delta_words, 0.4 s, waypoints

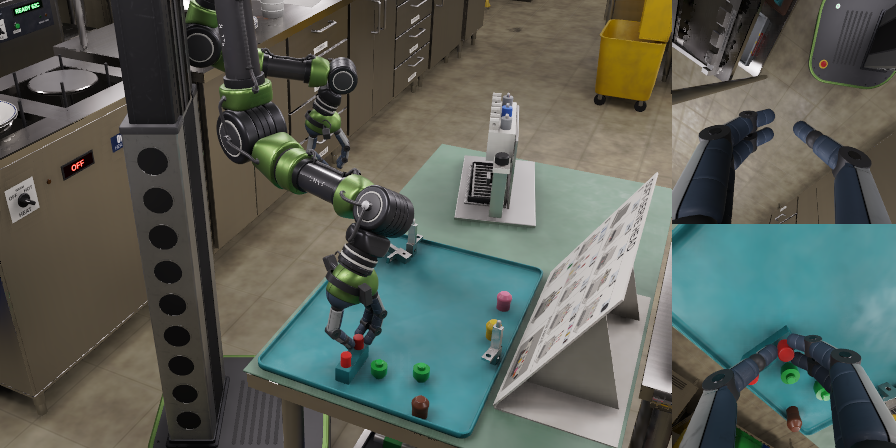R 34 818 994, 8 99 6, 82 -10 56, 11, tips 0 -15 146, 12 12 147, -12 14 147. L -12 862 1750, 19 98 1, -98 19 -4, 20, tips 0 19 145, 12 -18 147, -12 -18 147. Base. Camera 1772, 0 51 86, 100 0 0

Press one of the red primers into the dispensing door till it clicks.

R right 1 up 11 away 1 close 11t500511496i500495498m500492498 L right 0 tipaway 0 open 1t500500500i500500500m500500500 B500500500
